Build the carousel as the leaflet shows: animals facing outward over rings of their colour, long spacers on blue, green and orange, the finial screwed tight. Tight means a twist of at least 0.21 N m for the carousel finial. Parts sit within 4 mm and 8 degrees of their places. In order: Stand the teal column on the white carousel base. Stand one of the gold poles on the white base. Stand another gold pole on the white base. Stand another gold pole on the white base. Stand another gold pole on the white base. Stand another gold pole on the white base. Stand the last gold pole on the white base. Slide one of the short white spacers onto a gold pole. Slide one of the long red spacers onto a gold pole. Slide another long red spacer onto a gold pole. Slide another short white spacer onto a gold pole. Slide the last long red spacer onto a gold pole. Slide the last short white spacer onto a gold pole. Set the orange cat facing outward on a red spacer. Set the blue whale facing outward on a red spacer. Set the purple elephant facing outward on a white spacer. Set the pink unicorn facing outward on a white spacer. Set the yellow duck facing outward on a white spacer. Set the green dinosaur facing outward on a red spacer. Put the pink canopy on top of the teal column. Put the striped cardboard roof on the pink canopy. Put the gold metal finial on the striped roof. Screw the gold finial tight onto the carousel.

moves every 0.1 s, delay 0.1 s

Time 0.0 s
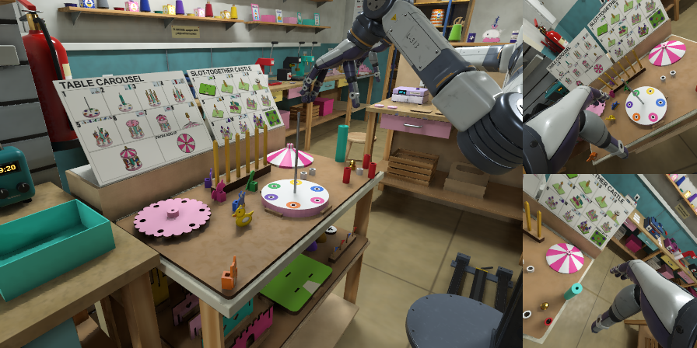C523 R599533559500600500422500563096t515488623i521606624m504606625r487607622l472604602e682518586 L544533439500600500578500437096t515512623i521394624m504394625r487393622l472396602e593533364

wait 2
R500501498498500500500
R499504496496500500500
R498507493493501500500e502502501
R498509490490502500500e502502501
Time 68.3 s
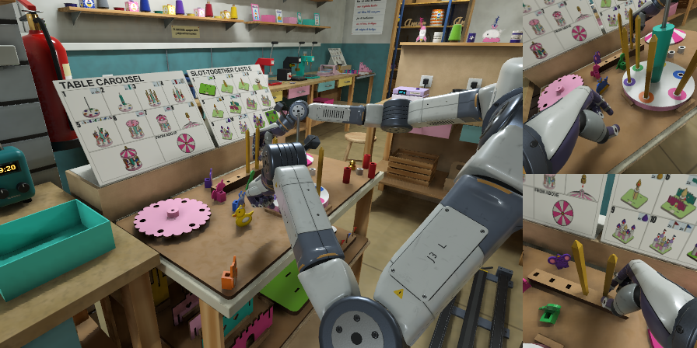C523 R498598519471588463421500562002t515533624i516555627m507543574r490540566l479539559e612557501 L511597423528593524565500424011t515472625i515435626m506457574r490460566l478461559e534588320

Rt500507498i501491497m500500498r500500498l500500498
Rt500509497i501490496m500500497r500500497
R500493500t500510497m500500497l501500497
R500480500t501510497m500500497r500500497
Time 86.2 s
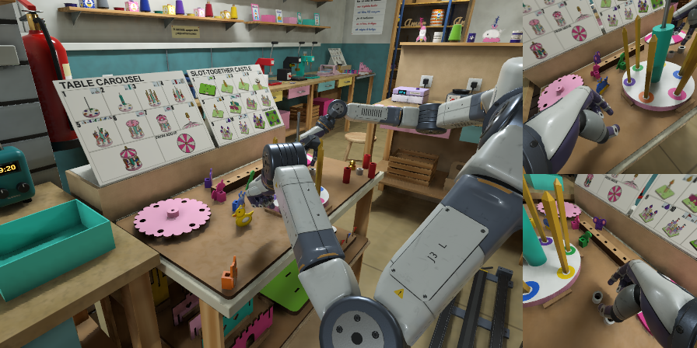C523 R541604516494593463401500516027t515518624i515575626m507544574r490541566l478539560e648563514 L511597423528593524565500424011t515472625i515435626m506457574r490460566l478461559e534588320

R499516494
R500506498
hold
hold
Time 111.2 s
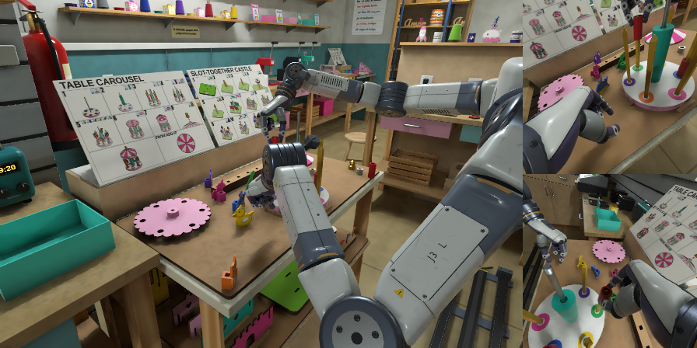C523 R512573483513592464407499464010t515528624i515561626m507545562r490542556l478542551e606545500 L511597423528593524565500424011t515472625i515435626m506457574r490460566l478461559e534588320

R500548499e503521496
R500544500e502519495
R500536500e500516495
R500527500e500511496
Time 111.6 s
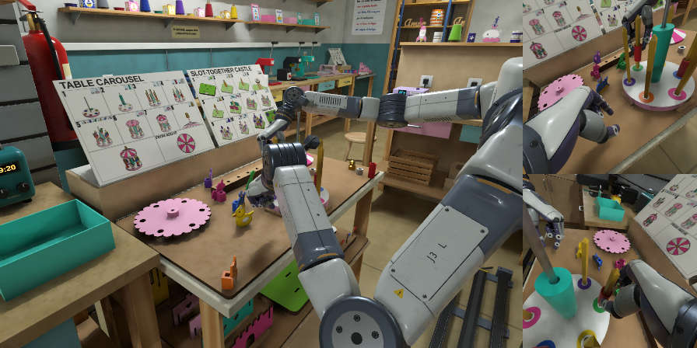C523 R512591483513592464407499464010t515528624i515561626m507545562r490542556l478542551e607553498 L511597423528593524565500424011t515472625i515435626m506457574r490460566l478461559e534588320

R500515500
hold
hold
hold
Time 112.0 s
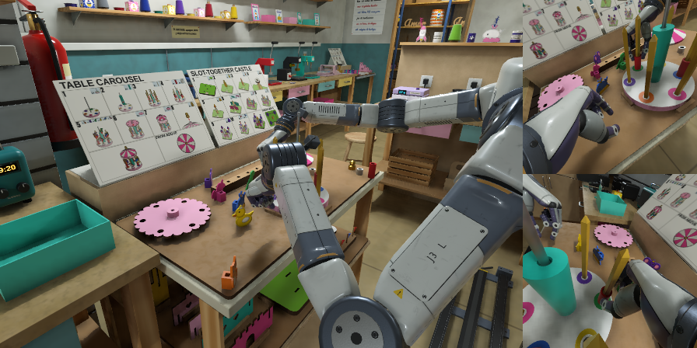C523 R512598483513592464407499464010t515528624i515561626m507545562r490542556l478542551e607556497 L511597423528593524565500424011t515472625i515435626m506457574r490460566l478461559e534588320

hold
R500501500499500500500t501506499i501494499 Li500499500
Rt500499500i500499500
Rt500498500i500502500
R499499501t500496500i500504500 L499499500500499500500
R498490504501500500500t500492500i500511499m500500502r500499502l500499501 L495494499501495500500
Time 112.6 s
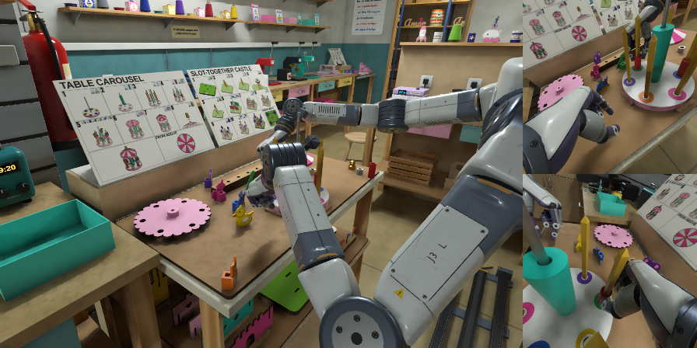C523 R512598483513592463407499464012t515527624i515562626m507545562r490542556l478542551e607556497 L511597423528593524565500424011t515472625i515434626m506457575r490460566l478461559e534588320

R498479509t500493500m500499507r500499506l501497503 L489487498501489499500
R504467517t500497500i500506499m500499506r500499505l501498505 L482478497502481499500
R512461526i500501500m500500506 L476471497502475498500
R523459534m499500506r500500502l500500502 L472465496503471498500
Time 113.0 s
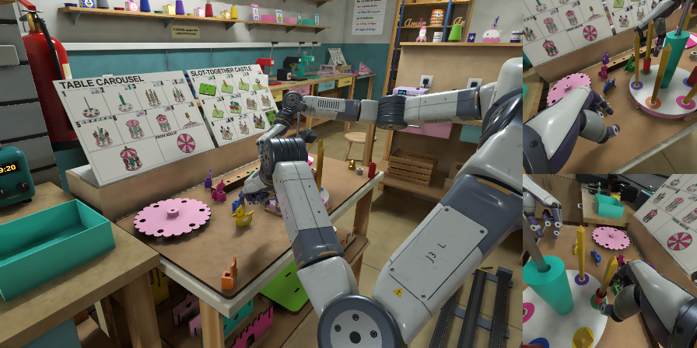C523 R511594485513592464407499464023t515520624i515572625m507544566r490541559l478540553e606553498 L508594422526592528572500431011t515472625i515434626m506457575r490460566l478461559e533587321

R531461538t500501500r500500502l500500502 L469463496503470498500
R536465540 L468461496503468499500
R537469538r500500502e528486521 L468461496503468499500
R534474534m500500501r500500502l500500502e525486518 L468461496503467500500
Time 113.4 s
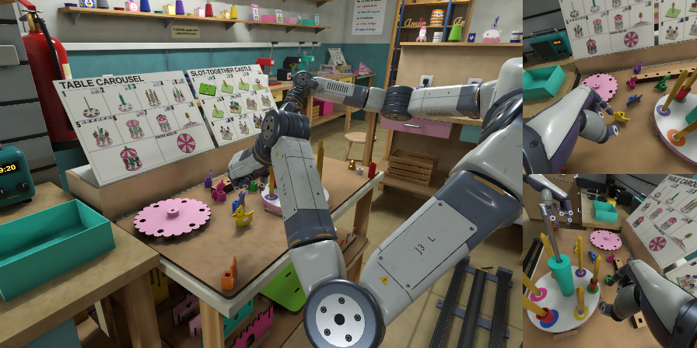C523 R522577500512593464407499464022t515521624i515572625m506544573r490541563l478539557e614547506 L495579421514590541595500468011t515472625i515434626m506457575r490460566l478461559e528586328

R529478530r500500502e521488513 L468462496503468500500
R523483523r500500502e515491509 L468461496503468500500
R518487518l501500501 L468461497503468500500
R511493510 L469462498503468501500
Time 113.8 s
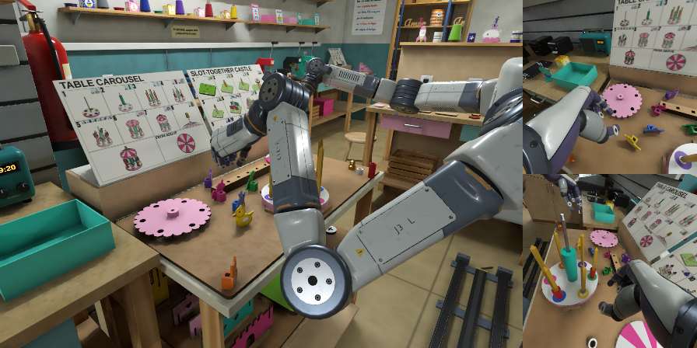C523 R534568511513593464407499464022t515522624i515572625m506543574r490541565l478539559e623542512 L482564420495588547599500510011t515472625i515434626m506457575r490460566l478461559e521580341

R505497504 L471464499503470502500e477460520
L475468499503473502500e471440496
L477472497502477502500e470426480
L482479496502481501500e479435484
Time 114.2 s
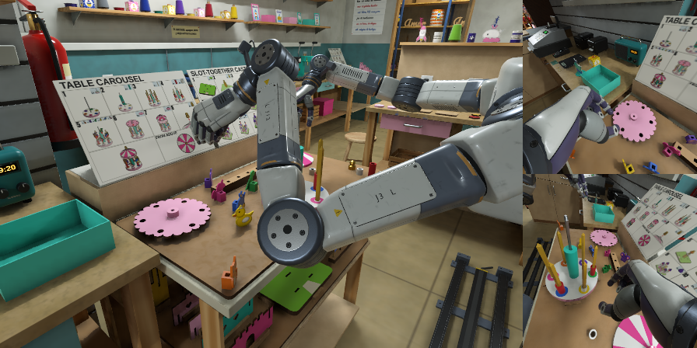C523 R537566514513592464407499464022t515522624i515572625m506543574r490541566l479539559e625541513 L471550420475586545588500548011t515472625i515434626m506457575r490460566l478461559e512565349

L486484497502486500500e488452491
L493491500501492500500e495474497
L497497500e498489499
hold
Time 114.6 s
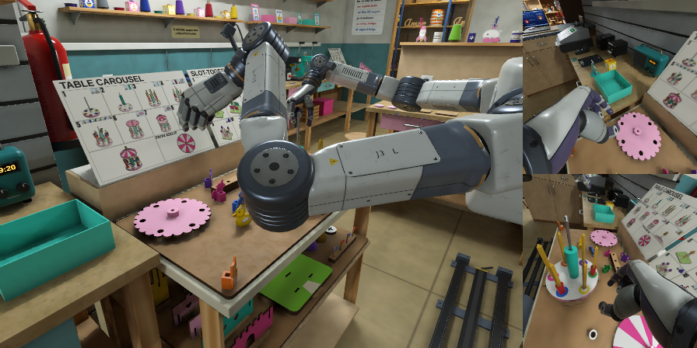C523 R537566514513592464407499464022t515522624i515572625m506543574r490541566l479539559e625541513 L464543418465585540576500565011t515472625i515434626m506457575r490460566l478461559e506545344

hold
hold
hold
hold
B500498499
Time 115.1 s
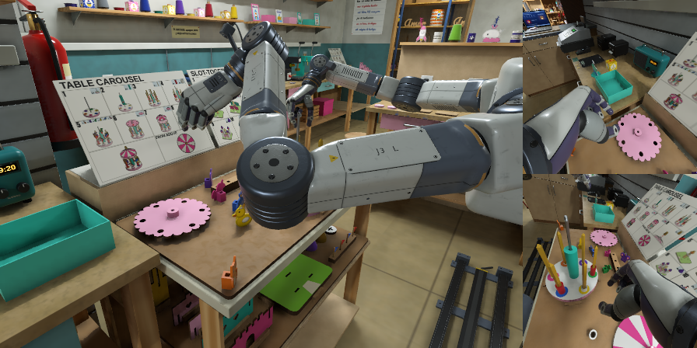C523 R537566514513592464407499464022t515522624i515572625m506543574r490541566l479539559e625541513 L464543418465585540576500565011t515472625i515434626m506457575r490460566l478461559e506545344

B500492496
B500483493
B500473489
B500463484
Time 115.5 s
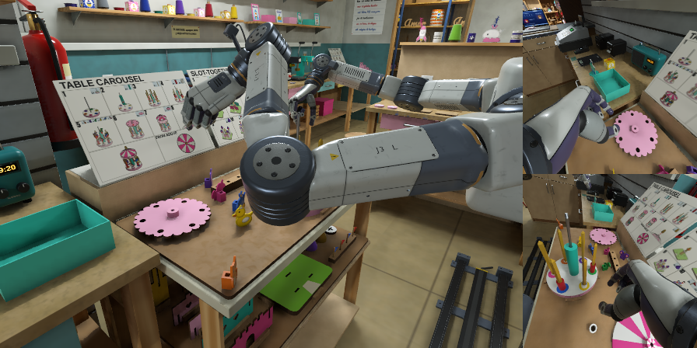C523 R541566518513593464406499465022t515522624i515572625m506543574r490541566l479539559e628541515 L467544423466585541577500564011t515472625i515434626m506457575r490460566l478461559e508545348

B501454480
B502447477
B502442475
B504436473
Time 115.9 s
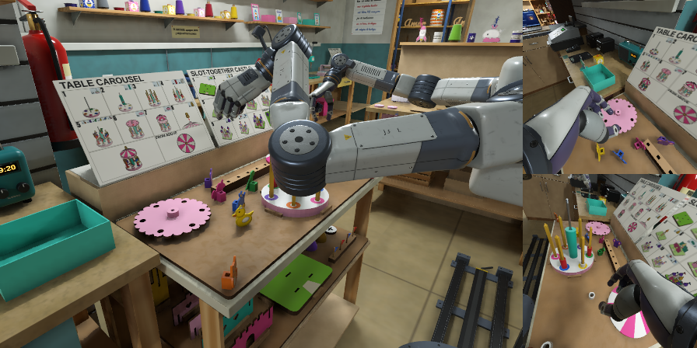C523 R561566539510592463404499471022t515522624i515572625m506543574r490541566l479539559e646541529 L482543449468585543580500559011t515472625i515434626m506457575r490460566l478461559e517545369

B506432471
B507430470
R500501501 B508428468
B510427469
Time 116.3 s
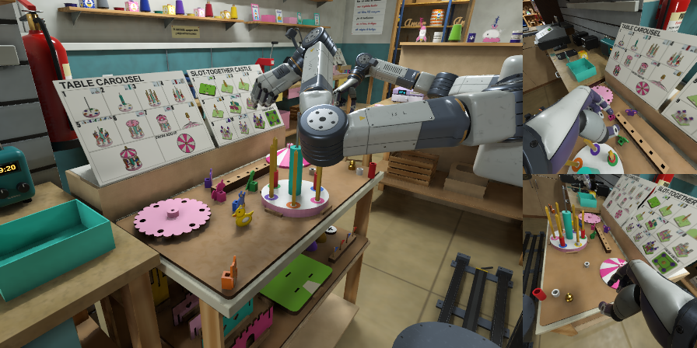C523 R587566565508592463403499478022t515522624i515572625m506543574r490541566l479539559e674541551 L502543481471585545585500553011t515472625i515434626m506457575r490460566l478461559e533545401

B512428469
B513432470
B514437472
B514441474
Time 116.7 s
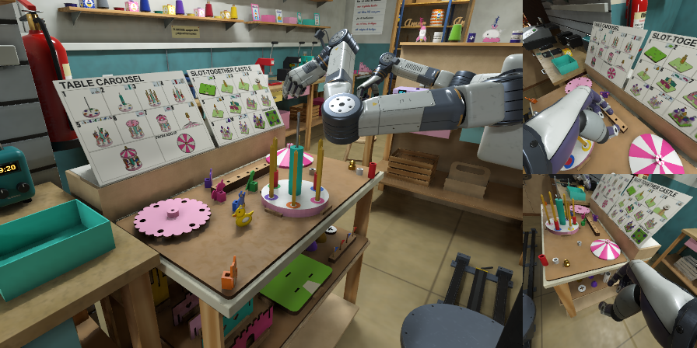C523 R623566599504592462401499488022t515522624i515572625m506543574r490541566l479539559e705541573 L530543524476585547589501545011t515472625i515434626m506457575r490460566l478461559e550545437

B514446476
B513454479
B511462483
B509470487
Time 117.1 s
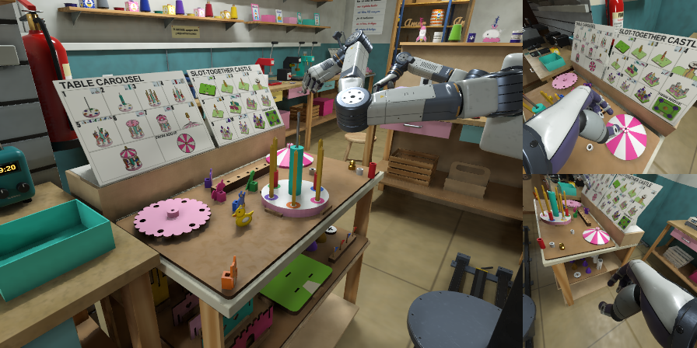C523 R647566620501592462400499494022t515522624i515572625m506543574r490541566l479539559e728541590 L549543551479585549592501539011t515472625i515434626m506457575r490460566l478461559e565545465

B507479491
B504488494
hold
hold
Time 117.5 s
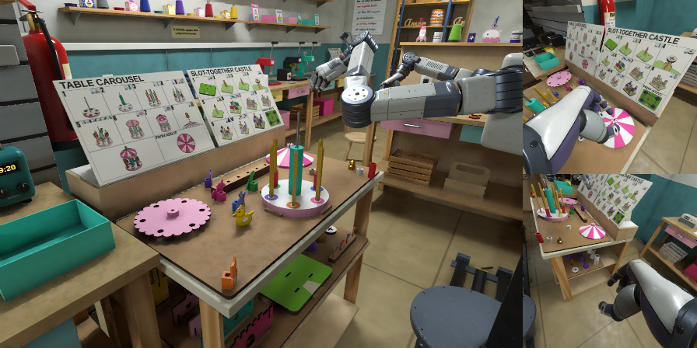C523 R656566628500592462400499496022t515522624i515572625m506543574r490541566l479539559e739541597 L557543561480585549593501537011t515472625i515434626m506457575r490460566l478461559e571545477

hold
hold
hold
hold
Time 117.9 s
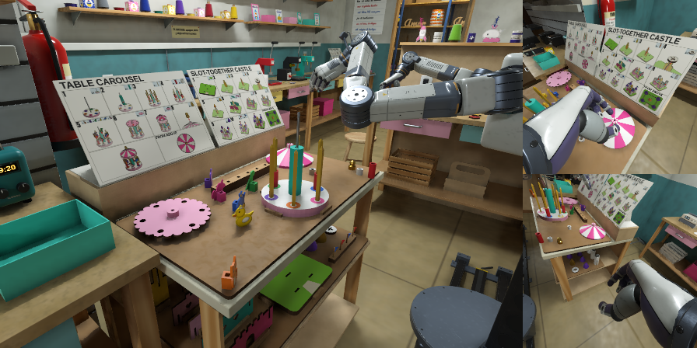C523 R655566627500592462400499496022t515522624i515572625m506543574r490541566l479539559e738541597 L556543560480585550593500537011t515472625i515434626m506457575r490460566l478461559e571545477

hold
hold
L497510505t500504500i500497500
L493520512t500510500i500490500
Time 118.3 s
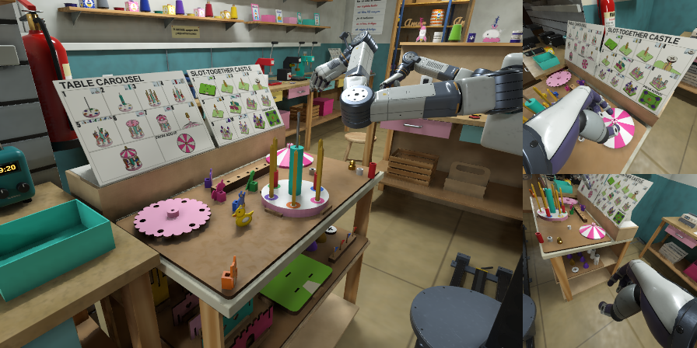C523 R656566627500592462400499496022t515522624i515572625m506543574r490541566l479539559e739541597 L556543560480585550593500537011t515472625i515434626m506457575r490460566l478461559e571545477

L489534521
L486542526
L483551530
L482555532e509518512
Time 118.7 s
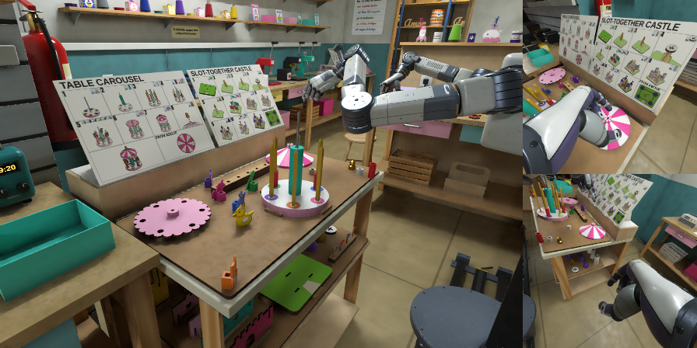C523 R656566627500592462400499496022t515522624i515572625m506543574r490541566l479539559e739541597 L553554567481585549593500537025t515481625i515425626m506456575r490460566l478461559e573549479

L482556533e510516514
L482556533500501500500
L482555533
L483554531
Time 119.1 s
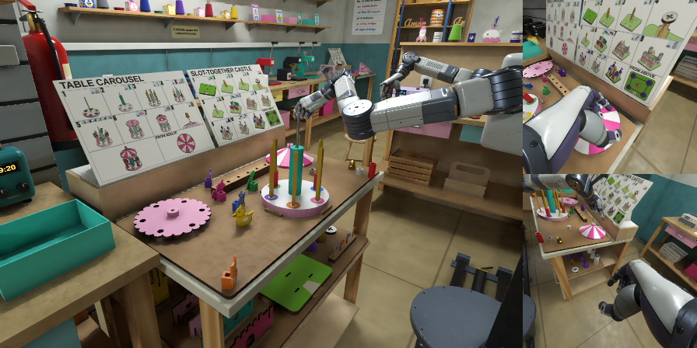C523 R656566627500592462400499496022t515522624i515572625m506543574r490541566l479539559e739541597 L545578581481585549593500536026t515482625i515424626m506456575r490460566l478461559e577556485

L486547528
L488540524501500501500
L491532519
L494525514e510502515
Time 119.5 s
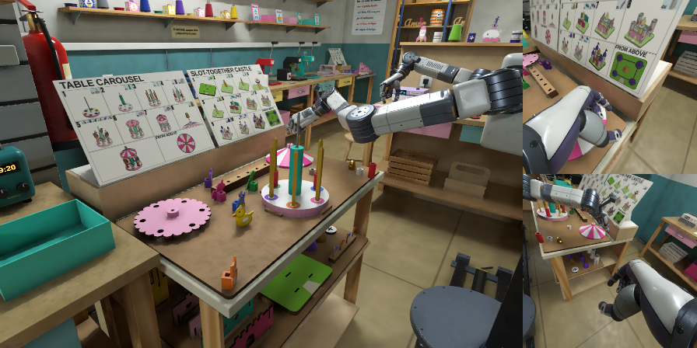C523 R656566627500592462400499496022t515522624i515572625m506543574r490541566l479539559e739541597 L539596591481585549593500536026t515482625i515424626m506456575r490460566l478461559e584561493

L497514508
hold
hold
hold
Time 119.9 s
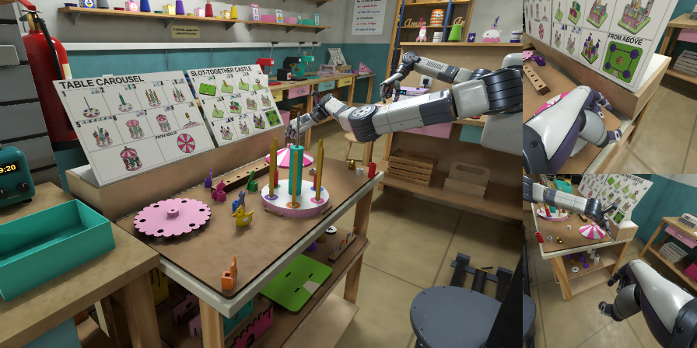C523 R656566627500592462400499496022t515522624i515572625m506543574r490541566l479539559e739541597 L538601594481585550593500536026t515482625i515424626m506456575r490460566l478461559e586562497

L499500500
hold
hold
hold
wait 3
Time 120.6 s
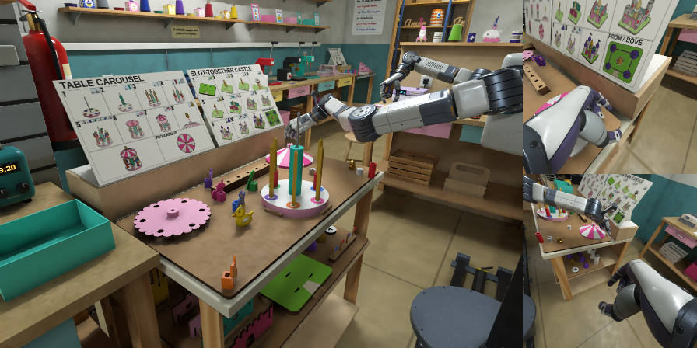C523 R656566627500592462400499496022t515522624i515572625m506543574r490541566l479539559e739541597 L538601594481585550593500536026t515482625i515424626m506456575r490460566l478461559e586562497

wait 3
R500497500e500497500 L500497500e500497500
R500491500e500491500 L500491500e500491500
R500484500e500484500 L500484500e500484500
R500477500e500478500 L500477500e500479500
R500472499e499475500 L500472500e499476500
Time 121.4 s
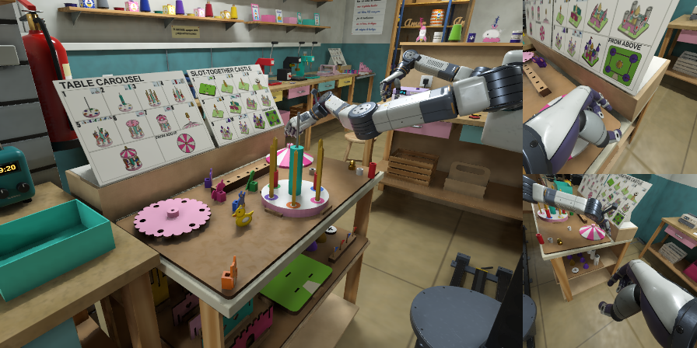C523 R656564627500592462400499496022t515522624i515572625m506543574r490541566l479539559e739538597 L538599594481585550593500536026t515482625i515424626m506456575r490460566l478461559e586559498

R500473500e499476500 L500473500e499477500
R500477500e500478500 L500477500e500478500
R500480500e500479500 L500480500e500479500
R500480500e500479500 L500480500e500479500
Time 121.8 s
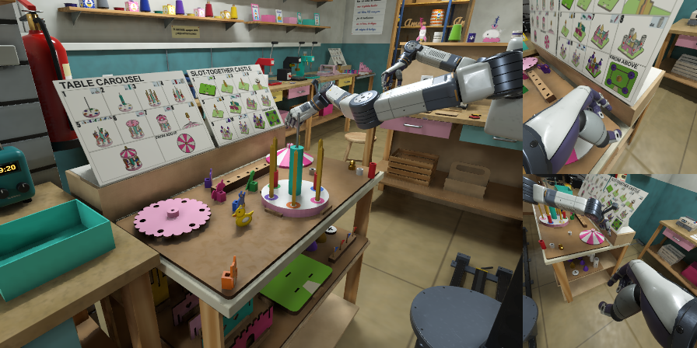C523 R656554627500592462400499496022t515522624i515572625m506543574r490541566l479539559e738529597 L538588594481585550593500536026t515482625i515424626m506456575r490460566l478461559e586550498

R500479500e500479500 L500479500e500479500
R500479500e500479500 L500479500e500479500
R500480500e500480500 L500480500e500480500
R500481500e500480500 L500481500e500480500
